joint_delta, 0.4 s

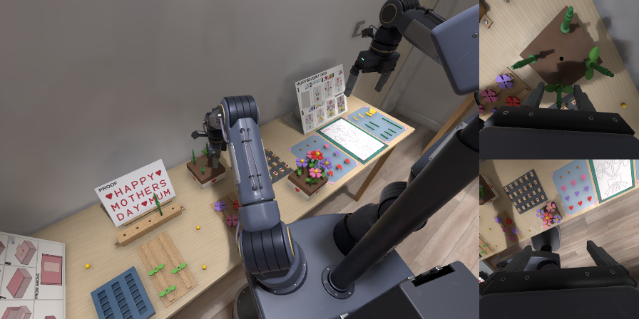R joints -36 7 -26 76 -17 100 8, 401 -252 522, 0 0 -100, 0 -100 0, 110. L joints -14 62 -27 70 4 51 64, 593 197 115, -1 0 -100, 91 -41 -1, 58. Torso joints 594. Base. Camera -150 361 924, 65 -24 -73, -30 -95 4

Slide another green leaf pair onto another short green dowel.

L500500500500500501500515 B500500500
